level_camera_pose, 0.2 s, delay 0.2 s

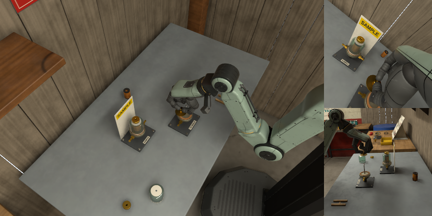R 71 810 558, -1 100 -1, -86 0 51, 0, tips 23 42 129, 25 66 131, 8 54 76, -13 52 67. Camera 974, 0 82 57, 100 0 0
R518702389499600499414500551000t500500500i500500500m500500500r500500500

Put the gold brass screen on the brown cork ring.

R524706402500600500414500551000t501506498i501495497m500500501
